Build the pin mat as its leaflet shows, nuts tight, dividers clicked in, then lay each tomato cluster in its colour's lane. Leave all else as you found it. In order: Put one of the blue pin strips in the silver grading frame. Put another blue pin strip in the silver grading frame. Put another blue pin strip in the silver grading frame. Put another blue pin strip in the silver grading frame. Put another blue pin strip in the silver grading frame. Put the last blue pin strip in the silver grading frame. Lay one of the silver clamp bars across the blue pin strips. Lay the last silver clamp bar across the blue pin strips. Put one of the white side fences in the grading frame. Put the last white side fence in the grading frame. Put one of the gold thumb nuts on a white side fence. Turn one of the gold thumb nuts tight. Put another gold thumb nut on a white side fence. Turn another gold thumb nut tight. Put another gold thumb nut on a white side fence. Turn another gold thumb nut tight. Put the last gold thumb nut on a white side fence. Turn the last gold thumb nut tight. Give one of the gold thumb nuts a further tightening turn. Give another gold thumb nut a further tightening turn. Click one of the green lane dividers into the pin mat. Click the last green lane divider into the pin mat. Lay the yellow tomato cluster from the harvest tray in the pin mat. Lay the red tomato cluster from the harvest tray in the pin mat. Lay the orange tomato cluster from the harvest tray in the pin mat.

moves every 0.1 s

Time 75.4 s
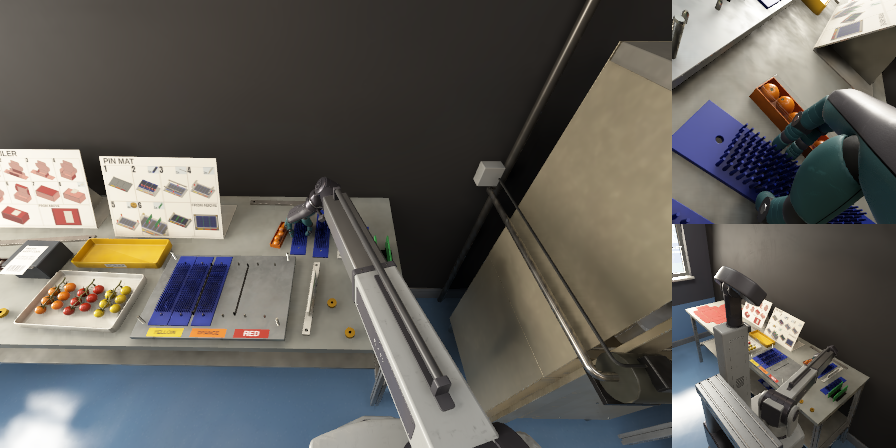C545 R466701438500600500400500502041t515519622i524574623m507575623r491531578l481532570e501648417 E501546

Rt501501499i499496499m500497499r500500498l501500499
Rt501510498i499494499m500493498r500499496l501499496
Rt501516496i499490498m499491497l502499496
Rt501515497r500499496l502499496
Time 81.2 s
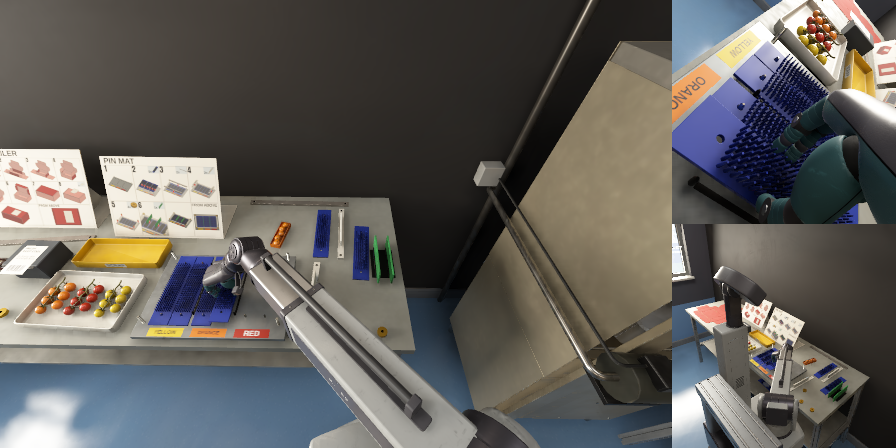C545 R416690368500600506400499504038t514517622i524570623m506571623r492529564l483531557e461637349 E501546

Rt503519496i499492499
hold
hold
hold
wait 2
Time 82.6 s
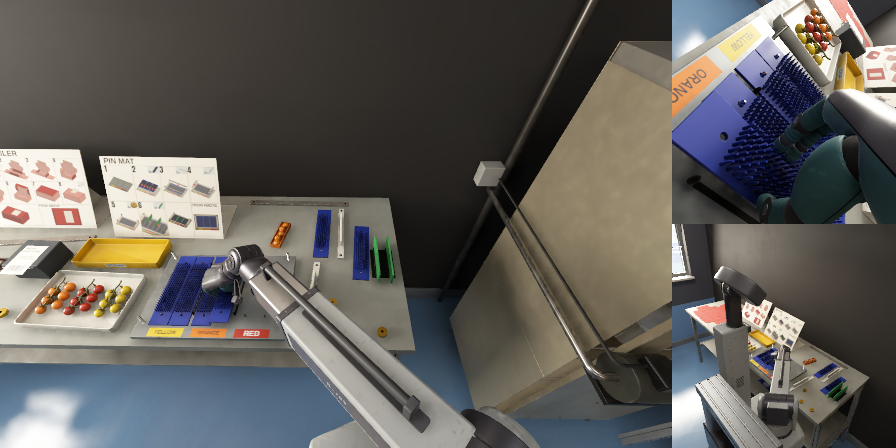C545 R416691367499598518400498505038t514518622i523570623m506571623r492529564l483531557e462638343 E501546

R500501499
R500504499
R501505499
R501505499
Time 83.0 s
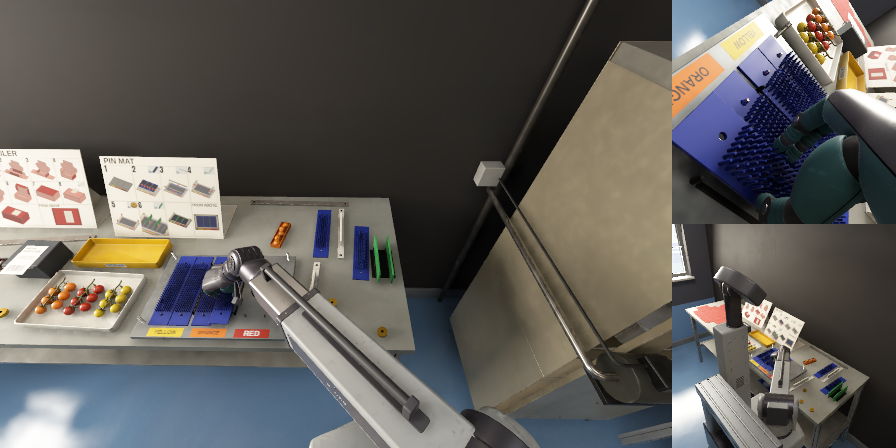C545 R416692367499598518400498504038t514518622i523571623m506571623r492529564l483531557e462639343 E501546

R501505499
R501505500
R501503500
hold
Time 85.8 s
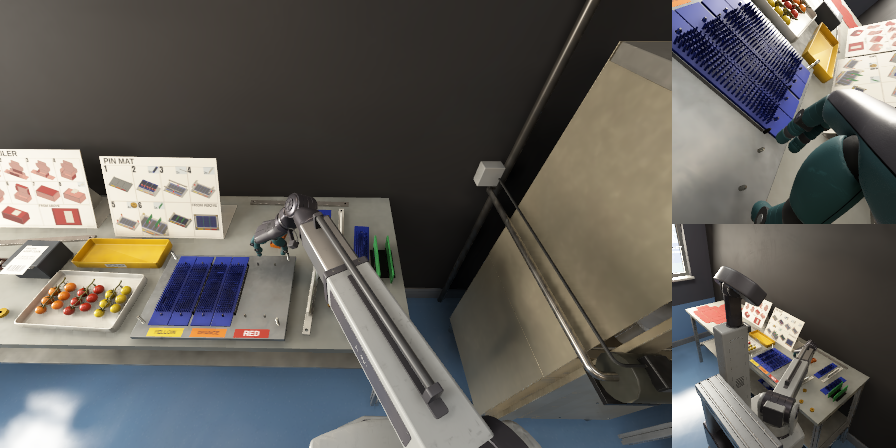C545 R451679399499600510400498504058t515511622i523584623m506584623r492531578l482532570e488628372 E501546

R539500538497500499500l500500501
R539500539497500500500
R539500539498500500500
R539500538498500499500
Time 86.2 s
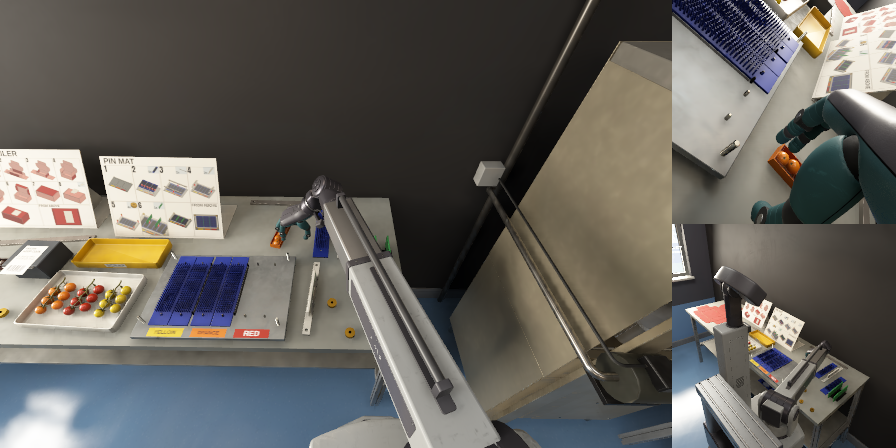C545 R466679414499600506400498504058t515511622i523584623m506584623r492531578l482532570e502628390 E501546

R539500538497500499500
R539500538
R538500538498500500500
R537500536497500499500
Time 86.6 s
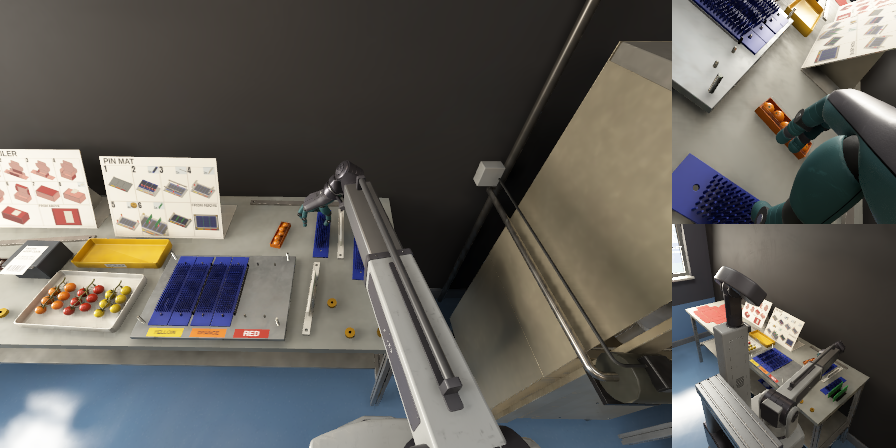C545 R485679432499600502400499504058t515511622i523584623m506584623r492531578l482532570e516628407 E501546

R530500529
R522500521499500500500
R512500511
hold
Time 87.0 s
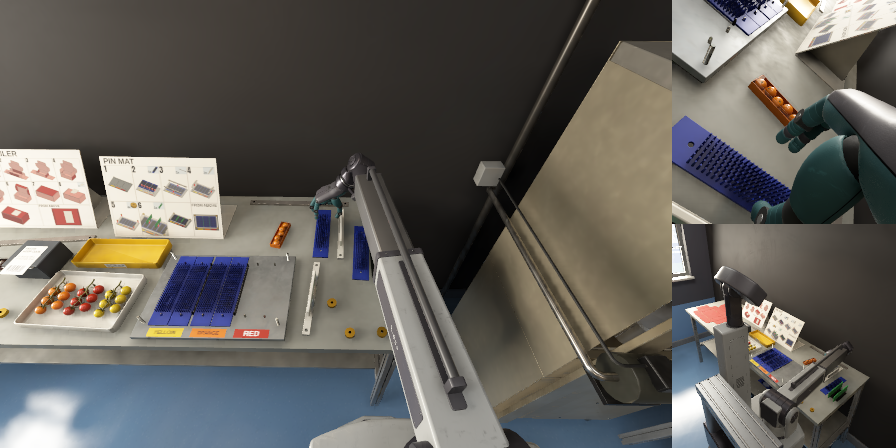C545 R493679440499600500400499504058t515511622i523584623m506584623r492531578l482532570e524629418 E501546

hold
hold
hold
hold
R496511504
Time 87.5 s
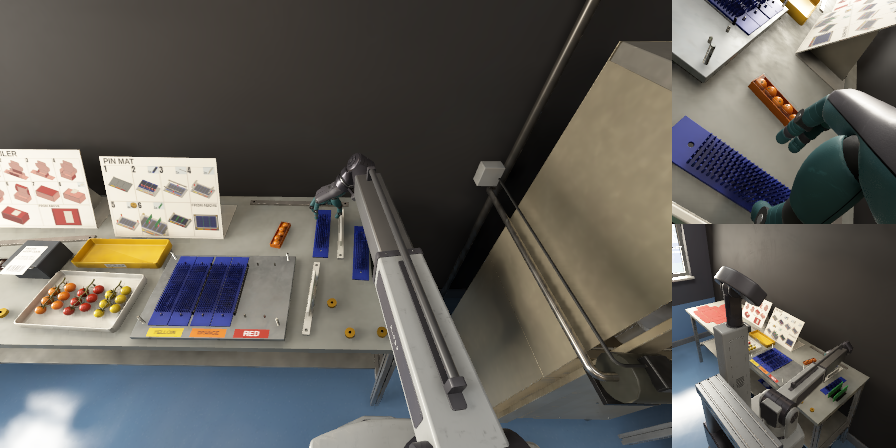C545 R492680440499600500400499504058t515511622i523584623m506584623r492531578l482532570e524629418 E501546

R492522507500501500500
R491528508
R492529508
R495527505
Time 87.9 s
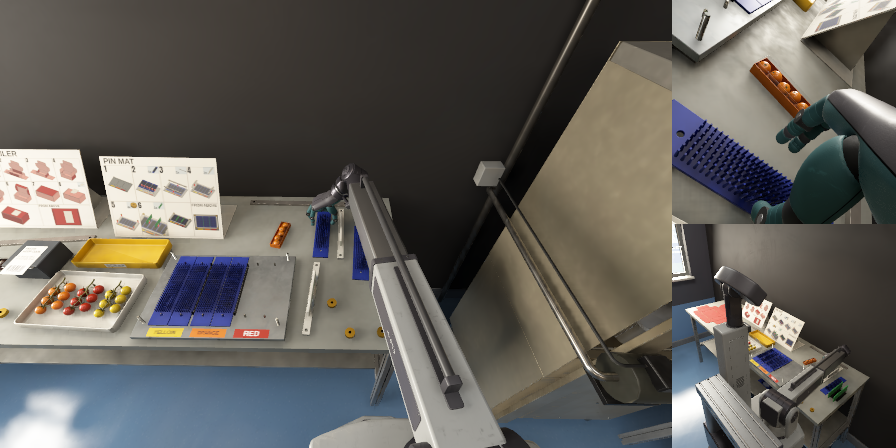C545 R488692443500600500400500505058t515511622i523584623m506584623r492531578l482532570e520639421 E501546

R498523502501500499500
R500521500
R501518500
R501510500
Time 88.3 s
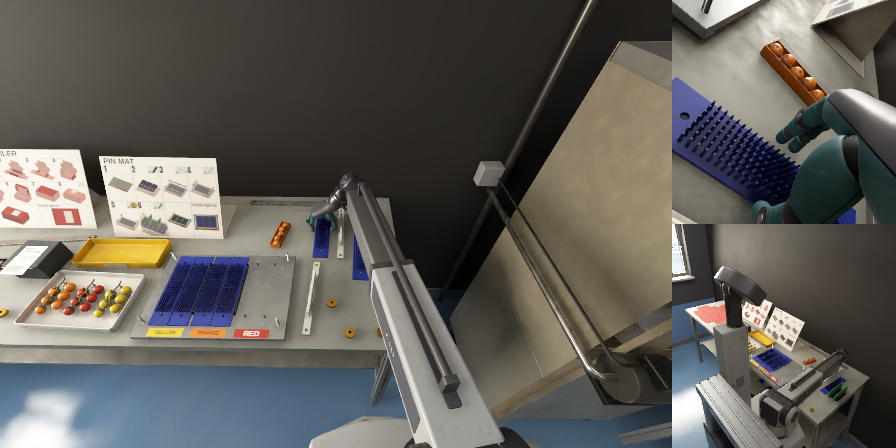C545 R488701443501600500400501504058t515511622i523584623m506584623r492531578l482532570e519647421 E501546

R501503500
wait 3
Rt500501500m500498500
Rt500505500i500496500m500495500
Rt500508500i500493500m500492500
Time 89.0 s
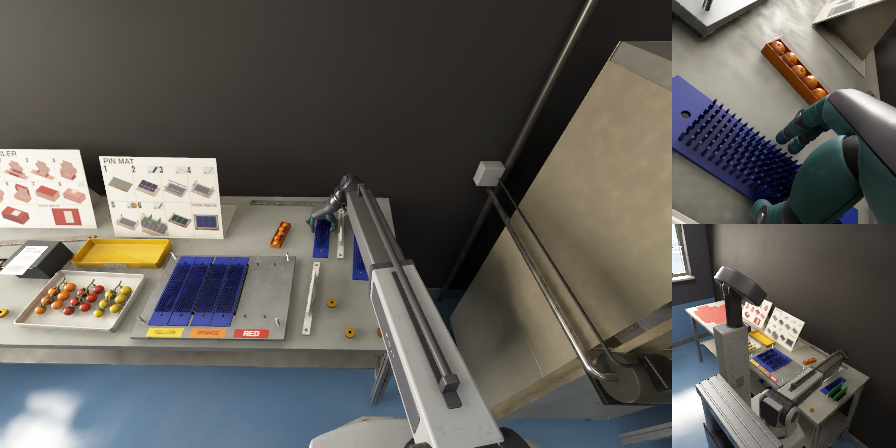C545 R488701443501600500400501504053t515513622i523582623m506581623r492531578l482532570e519647421 E501546

Rt500511500i500490500m500490500
Ri500490500m500489500
Rt500502500i500495500m500495500
Rt500497499m500498499
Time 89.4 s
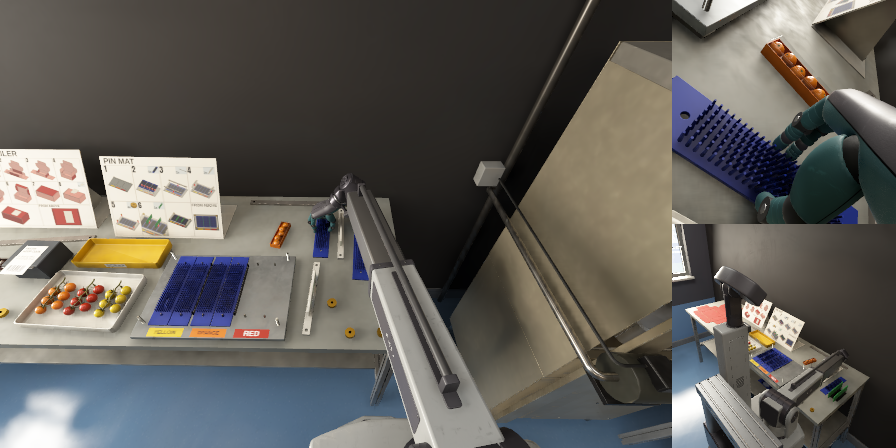C545 R488701443501600500400500504041t515518622i523574623m506574624r492531578l482532570e519647421 E501546

Rt501505498i500495499m500496498r500499497l501500499
Rt501513497i500492499m500493498r500499496l502499496
Rt501517497m500493498r500499496
Rt501518496i499490499m500490498r500499496l502499496
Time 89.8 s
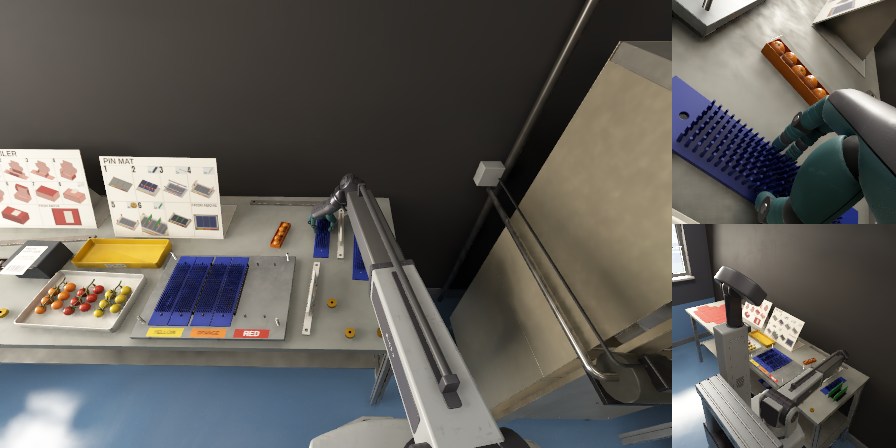C545 R488701443501600500400501505039t515519622i524572623m506573622r492530575l483531566e519648421 E501546

Rt501518496i499489499r500499496l501499496
Rt501518496m499489498r500499496l501499496
Ri499489498r500499496l501499496
Ri499490498r500499496l501500497
Rm500491497r500499496l501500497
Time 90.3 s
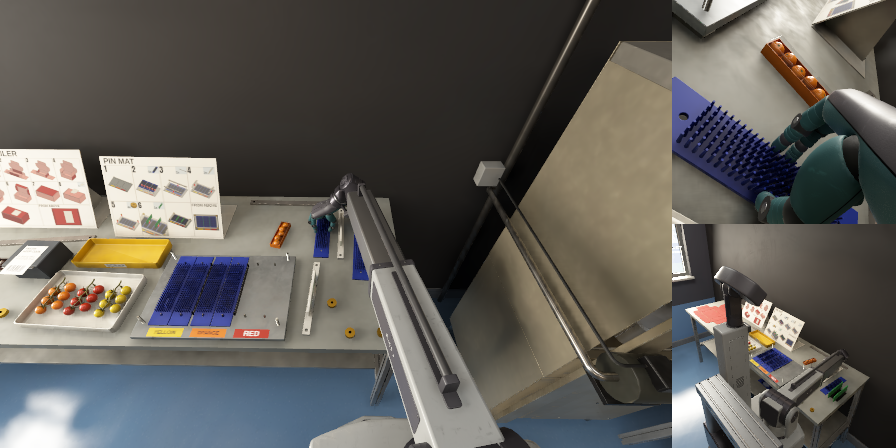C545 R488701443500600500400500504038t515518622i524571623m506571623r492529569l484530560e519647421 E501546

Rr500499496
Rr500499496l500501498
hold
R502500499
Rr499501498l500501499
R501500500
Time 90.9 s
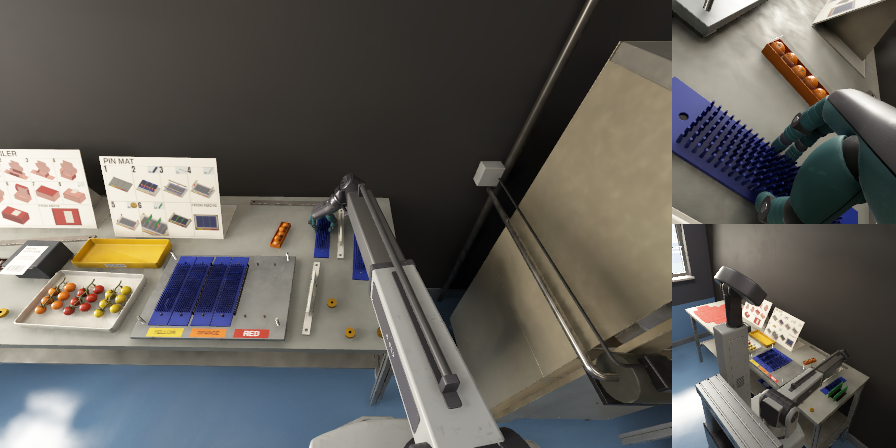C545 R488701443501600501400500505038t515518622i524571623m506571623r492528565l483531557e519647421 E501546

hold
R501493500t502518496r500500498
R501482500
R501472500
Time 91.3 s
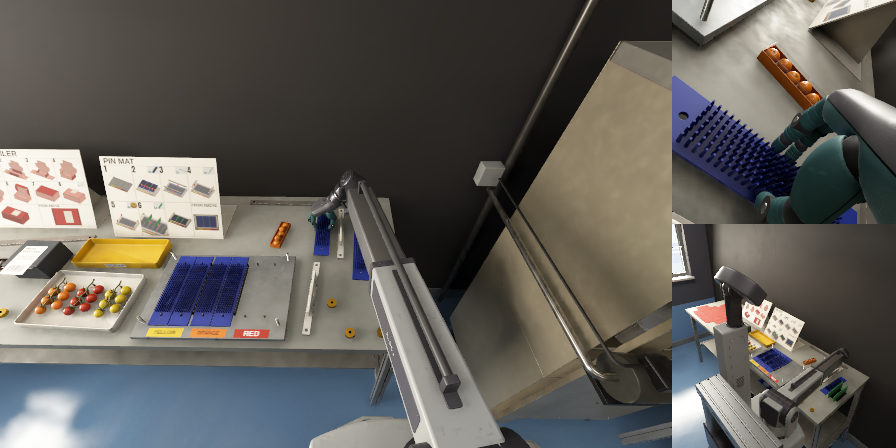C545 R488696443501600500400501505038t516518622i524571623m506571623r492528564l483531556e519644421 E501546

R501466500
R499465498
R495466493
R488474482
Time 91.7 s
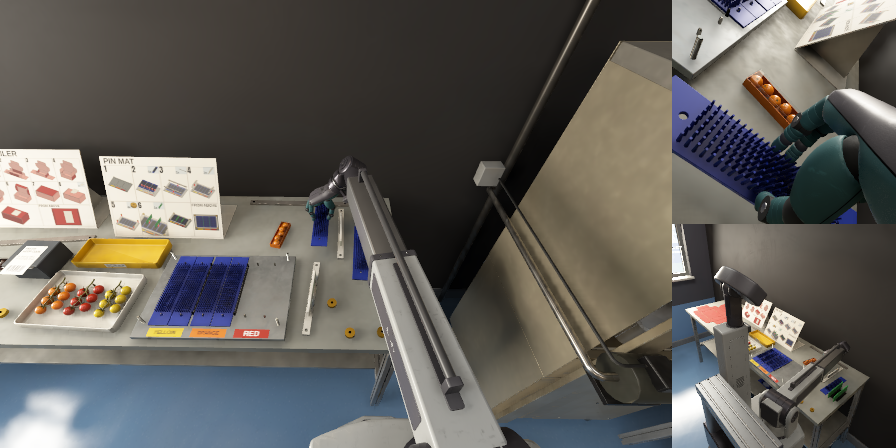C545 R486682441501600501400501505038t516518622i524571623m506571623r492528564l483531556e518632419 E501546

R479484469
R473493460
R471497457
R470499456
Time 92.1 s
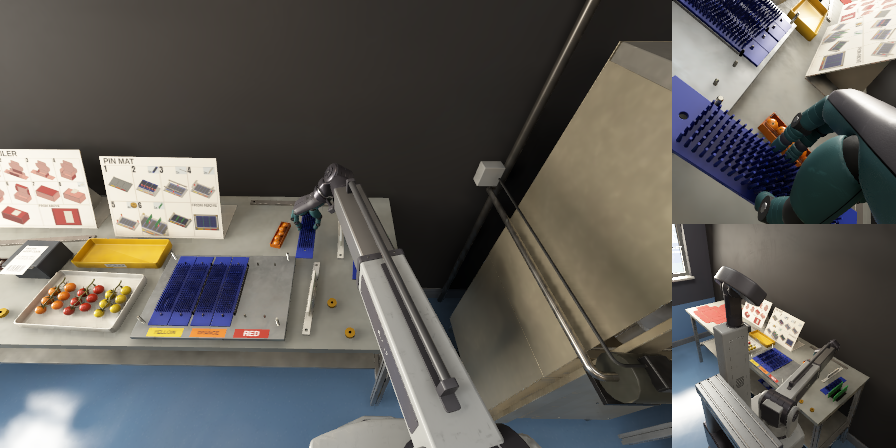C545 R474679423501600501400501505038t516518622i524571623m506571623r492528564l483531556e509628403 E501546

R470499456499499500500
R470499456
R470500456
R471500457
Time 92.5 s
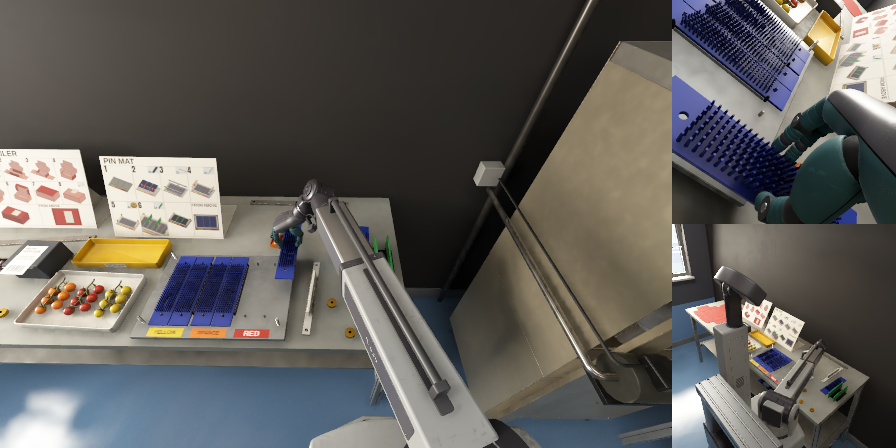C545 R461679406501600501400501504038t516518622i524571623m506571623r492528564l483531556e497628385 E501546

R471499457
R470499457
R470499456500499500500
R473503460
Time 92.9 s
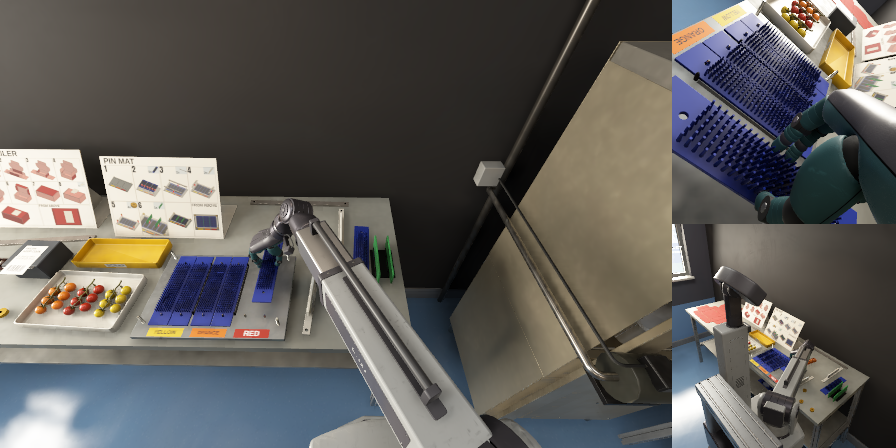C545 R448679387501600501400501503038t516518622i524571623m506571623r492528564l483531556e486627367 E501546

R478509466
R485514477
R493519490
R499517498
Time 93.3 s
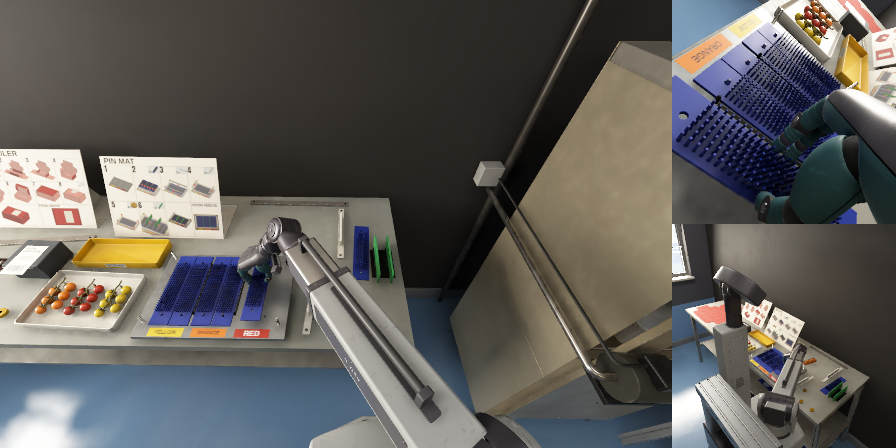C545 R440685376502600501400501503038t516518622i524571623m506571623r492528564l483531556e481632358 E501546

hold
hold
hold
R501500501
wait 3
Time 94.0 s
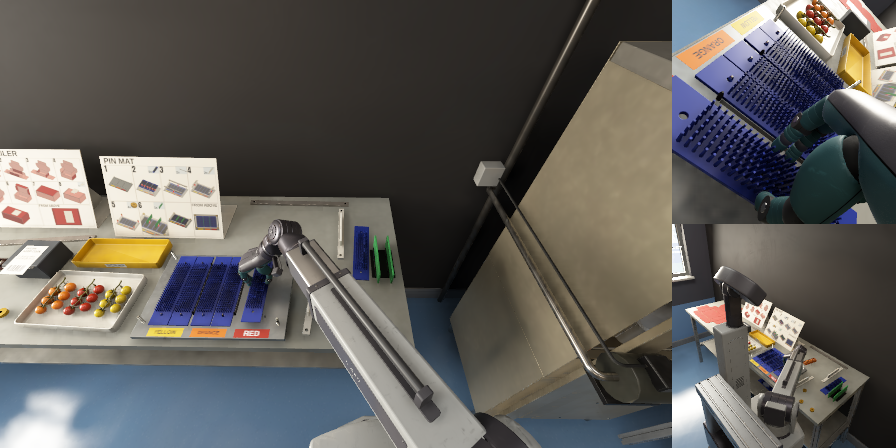C545 R440687376501600501400501503038t516518622i524571623m506571623r492528564l483531556e481634358 E501546

R493500501500499501500
R485501502
R484503502
R487506501500500501500
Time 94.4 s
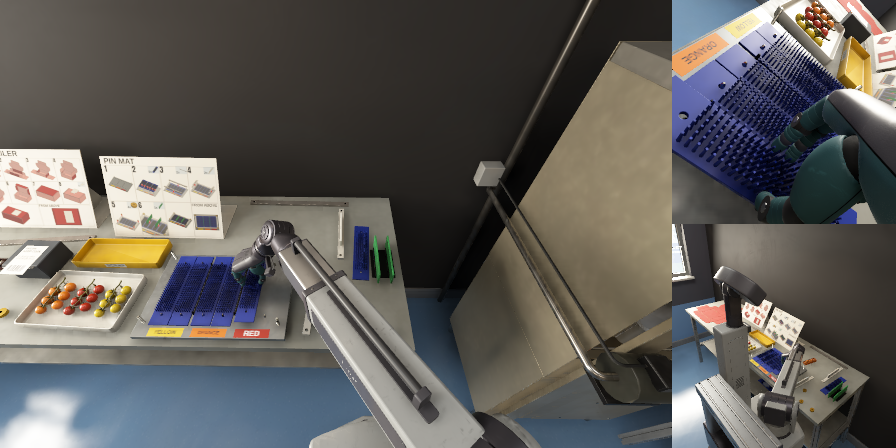C545 R434689377500600501400500502038t516518622i524571623m506571623r492528564l483531556e476635359 E501546

R493508501
R499509501
R501508501
R501507501
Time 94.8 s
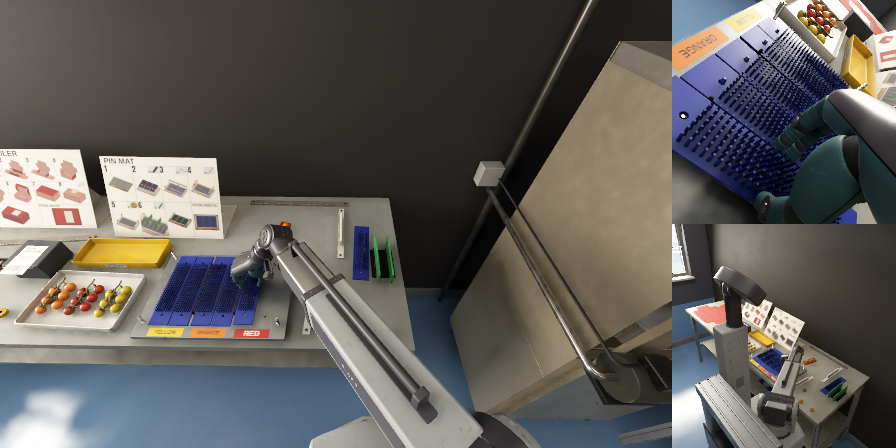C545 R433693377500600501400500502038t516518622i524571623m506571623r492528564l483531556e475639359 E501546

R501506500
R501505500
hold
R501500501
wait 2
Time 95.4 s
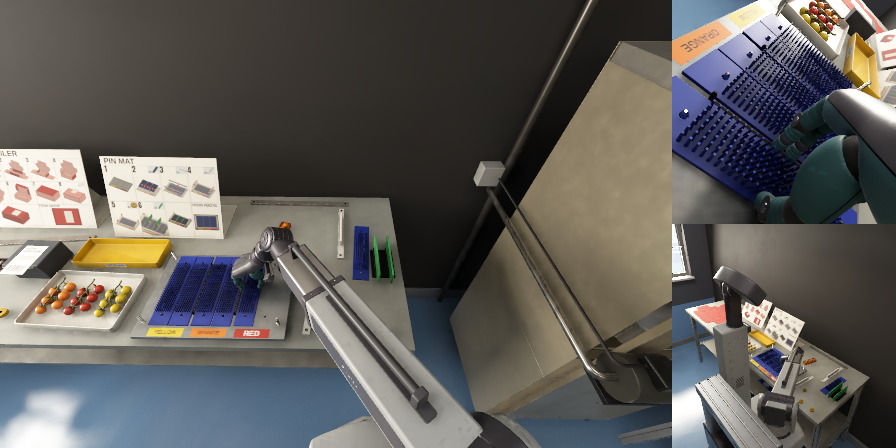C545 R433695377500600501400500502038t516518622i524571623m506571623r492528564l483531556e475641359 E501546

R502500500t501510498i499495499m500495498
R503500500t499500500i500499500m500501500r500500499
R504500501t500499500i500501500r500500499
Rr499500500
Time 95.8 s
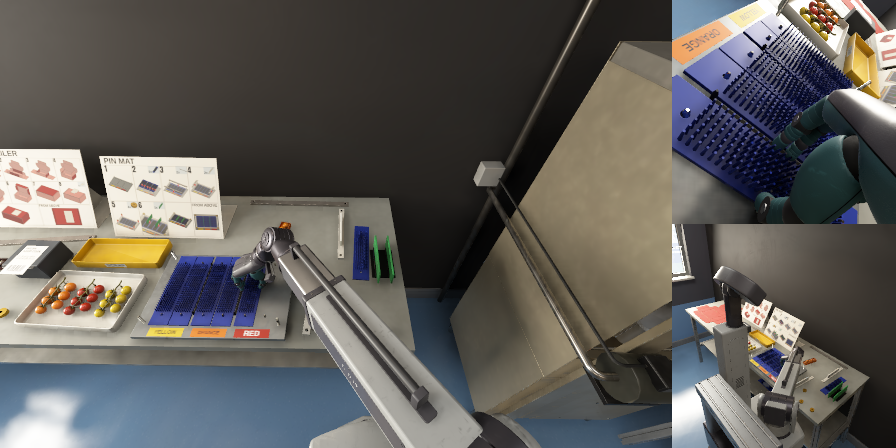C545 R434695377500600501400500502041t515518622i524574623m507574623r492528564l483531556e475641359 E501546

R503500501t500498500i500499500m500499500r499500500
Ri500499500m500500499r500500499
Rt500495500i500503500m500503500r500500501l500500501
Rt500497500i500505499m500505499r500501505l500499505
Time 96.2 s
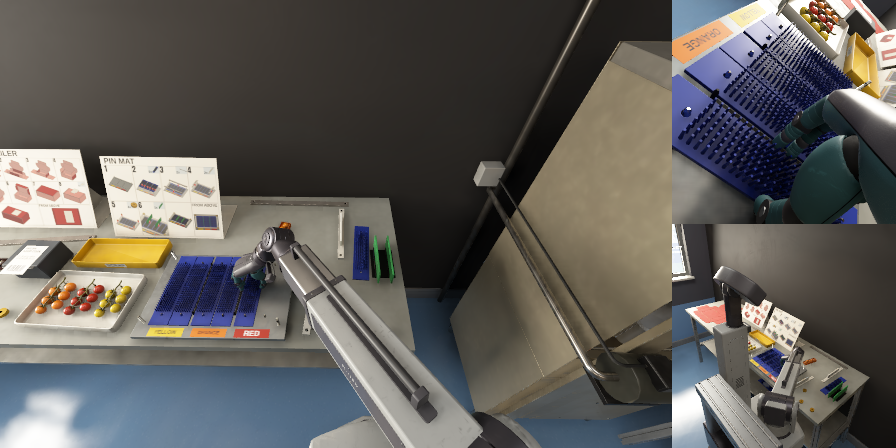C545 R434695377500600501400500502046t515515622i524576623m507576623r492528564l483531556e476641359 E501546

Rt500499500i499505499m500505499l500500509
R501497500m500503500r500501504l500499508
R501486500t500498500i500504500m500504500r500502507l500501507
R502475501t500497500i500504500m500504500r499502507
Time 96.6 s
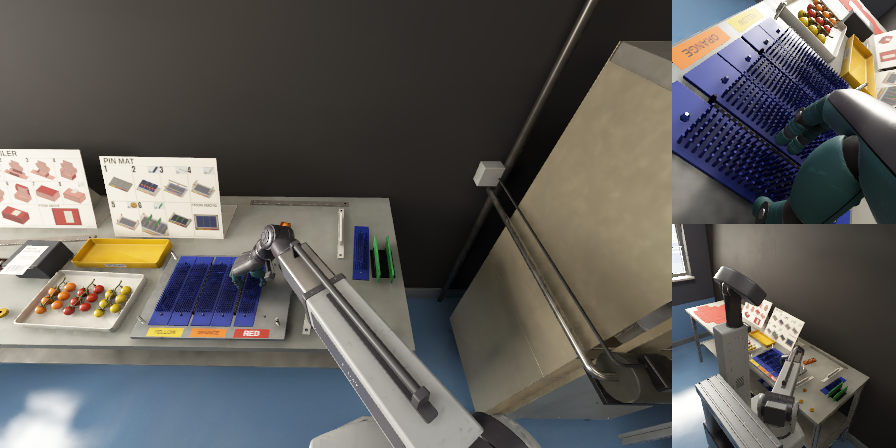C545 R434691376500600501400500502054t515513622i524582623m507582623r492530573l482531566e476639359 E501546

R508468504l500502504
R516466508
R530477514r500500501l500501502
R543490519500501500500l500501502
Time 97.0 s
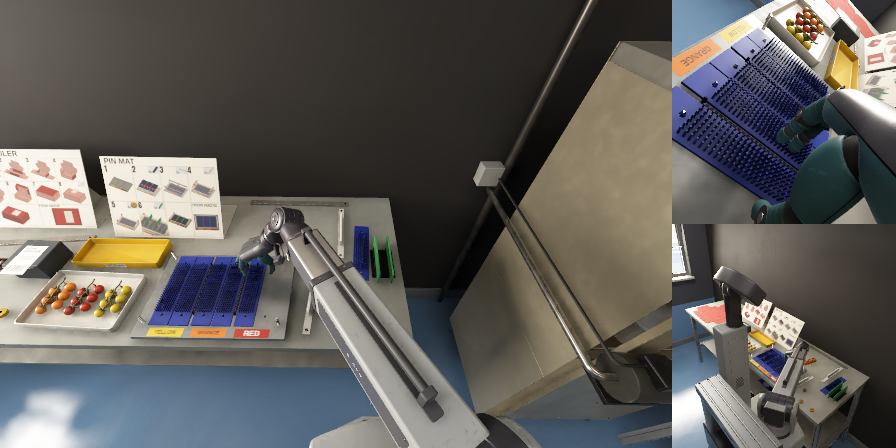C545 R441679380500600501400500502058t515511622i524584622m507584622r491531577l482532568e482628361 E501546

R549498521l500500502
R549500522499501500500
R549501522
R549501522500501499500
